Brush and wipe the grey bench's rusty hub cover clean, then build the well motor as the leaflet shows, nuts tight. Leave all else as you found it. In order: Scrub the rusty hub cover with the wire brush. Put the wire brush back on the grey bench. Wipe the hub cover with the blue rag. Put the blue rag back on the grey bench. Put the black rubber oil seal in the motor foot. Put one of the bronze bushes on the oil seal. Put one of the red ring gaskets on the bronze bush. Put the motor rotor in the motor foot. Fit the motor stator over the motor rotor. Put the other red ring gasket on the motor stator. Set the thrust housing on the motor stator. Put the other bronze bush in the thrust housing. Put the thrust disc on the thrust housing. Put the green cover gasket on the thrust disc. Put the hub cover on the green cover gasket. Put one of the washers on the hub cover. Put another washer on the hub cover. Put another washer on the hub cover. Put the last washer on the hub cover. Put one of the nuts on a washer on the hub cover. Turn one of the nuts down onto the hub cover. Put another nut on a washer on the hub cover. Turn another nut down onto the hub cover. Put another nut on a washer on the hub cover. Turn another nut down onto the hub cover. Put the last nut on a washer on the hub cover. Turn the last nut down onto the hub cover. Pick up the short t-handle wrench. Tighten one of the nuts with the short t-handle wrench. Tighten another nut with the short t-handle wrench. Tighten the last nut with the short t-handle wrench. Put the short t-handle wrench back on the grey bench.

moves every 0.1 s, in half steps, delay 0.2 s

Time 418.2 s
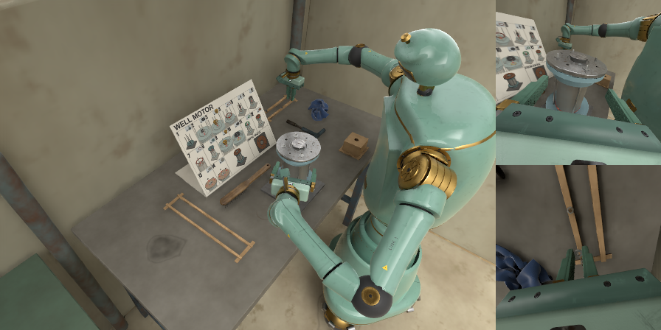C545 R556728602502600500422501563015e625659580 L543688438526512596597501474109e575686331

R539428439
R544426433500498500500
R542426432498498499500
R539428429498496499500
R533430425
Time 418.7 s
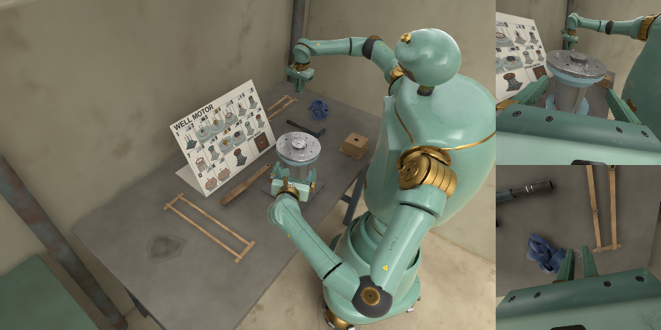C545 R565709589501600501421500561015e639652583 L543687438526512596597501474109e575686331

R522442415498498499500
R511454407498498499500
R500464398498496499500
R494468396498496499500
R493470394498496499500
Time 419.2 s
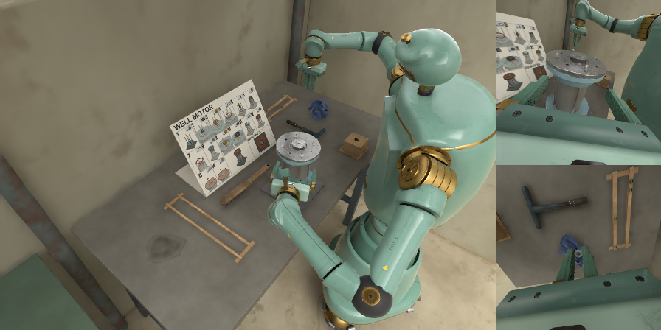C545 R571694567501600501420500559015e641649583 L543687438526512596597501474109e575686331

R493470394498496499500
R493470394498496499500
R493470394498496499500
R493470394498496499500
R492470395497496500500
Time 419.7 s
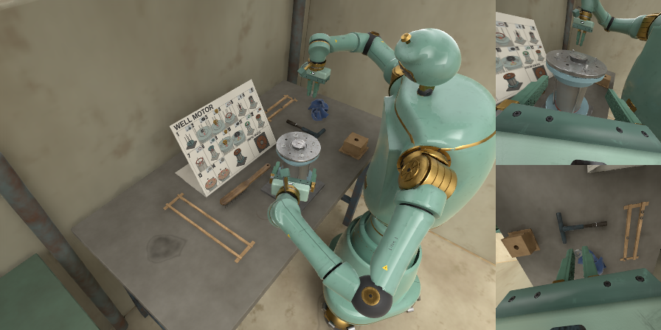C545 R569687540501600501418500557015e625649581 L543687438526512596597501474109e575686331

R493470394497496500500
R493470394498496499500
R493470394498496499500
R493470394500496500500
R494470396499496502500
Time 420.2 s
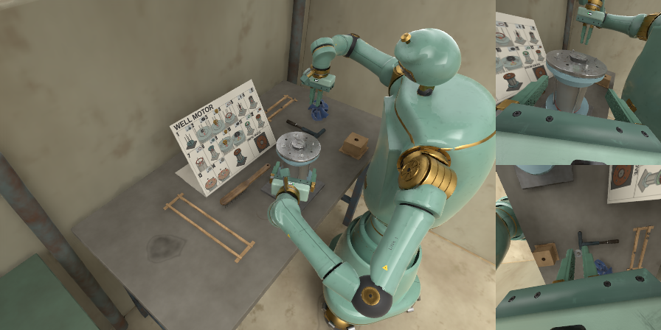C545 R567679513502600501416501554015e601647571 L543687438526512596597501474109e575686331

R494472396497496500500
R491476400
R487482402498496499500
R483492408
R480502416
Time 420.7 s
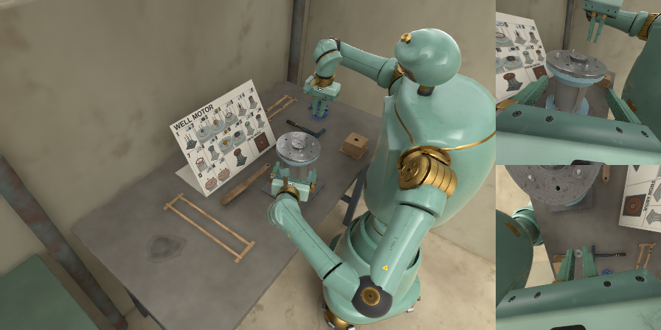C545 R565672487502600501414501551015e580642552 L543688438526512596597501474109e575686331

R479506420499498502500
R479506423
R482508433e472510437
R486512448
R492516467
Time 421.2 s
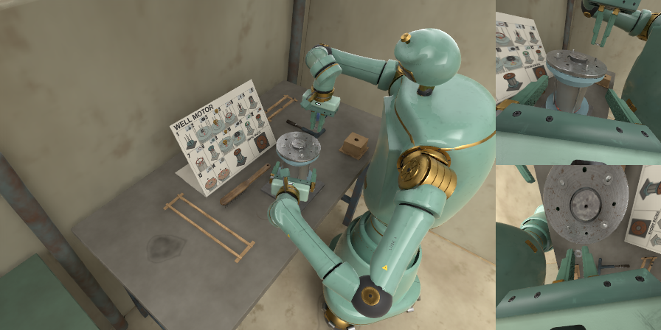C545 R560673465502600501413501550015e569642533 L543688438526512596597501474109e575686331

R494516481
R499514492
R500512497
R500508500
hold
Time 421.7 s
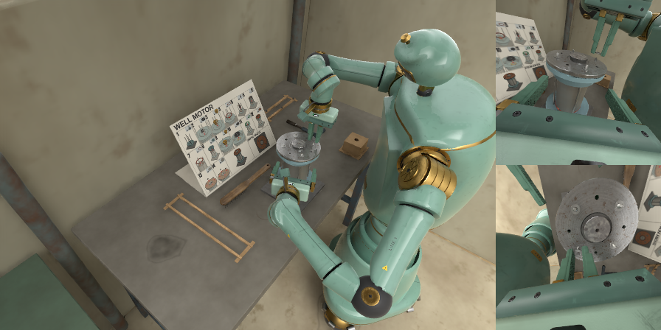C545 R558677459502600501413501549015e567645529 L543687438526512596597501474109e575686331

hold
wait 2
R500502500
hold
R500504500
R503504500
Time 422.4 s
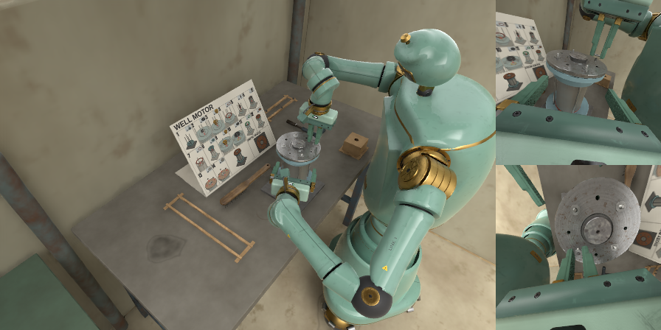C545 R558678459502600501413501550015e567645529 L543688438526512596597501474109e575686331

R503506500
R501506498
R500506500
R500506500
R502506501
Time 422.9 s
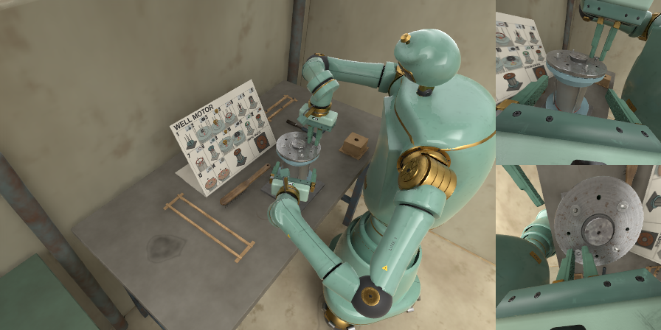C545 R558679459501600501413501550015e567646529 L543687438526512596597501474109e575686331

R503506500
hold
R500502500
hold
hold
